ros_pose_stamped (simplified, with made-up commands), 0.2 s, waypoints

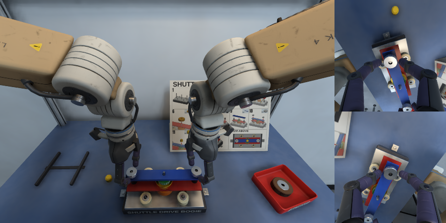R 347 -85 134, 0 0 -100, -93 -36 0, 36, tips 0 -26 146, 0 26 147. L 344 99 133, 0 0 -100, 97 -25 0, 35, tips 0 26 146, 0 -26 147. Base. Camera 112 -1 507, 81 -1 -59, -1 -100 0
right_pose: {position: {x: 0.3467, y: -0.0849, z: 0.1337}, orientation: {x: -0.826, y: 0.564, z: 0.001, w: 0.001}}
right_gripper: {position: 0.0356}
right_thumb: {thumb_x: 0.0000, thumb_y: -0.0263, thumb_z: 0.1460}
right_index: {index_x: 0.0000, index_y: 0.0259, index_z: 0.1468}
left_pose: {position: {x: 0.3437, y: 0.0985, z: 0.1334}, orientation: {x: 0.791, y: 0.612, z: -0.001, w: 0.002}}
left_gripper: {position: 0.0355}
left_thumb: {thumb_x: 0.0000, thumb_y: 0.0260, thumb_z: 0.1456}
left_index: {index_x: 0.0000, index_y: -0.0260, index_z: 0.1469}
base: {forward: 0.0000, left: 0.0000, turn_left: 0.000}

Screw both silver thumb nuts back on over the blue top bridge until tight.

right_pose: {position: {x: 0.3474, y: -0.0858, z: 0.1345}, orientation: {x: -0.938, y: 0.347, z: -0.001, w: 0.002}}
right_gripper: {position: 0.0350}
right_thumb: {thumb_x: 0.0000, thumb_y: -0.0254, thumb_z: 0.1459}
right_index: {index_x: 0.0000, index_y: 0.0252, index_z: 0.1466}
left_pose: {position: {x: 0.3437, y: 0.0988, z: 0.1338}, orientation: {x: 0.617, y: 0.787, z: 0.002, w: -0.001}}
left_gripper: {position: 0.0345}
left_thumb: {thumb_x: 0.0000, thumb_y: 0.0262, thumb_z: 0.1455}
left_index: {index_x: 0.0000, index_y: -0.0254, index_z: 0.1460}
base: {forward: 0.0005, left: 0.0002, turn_left: 0.000}
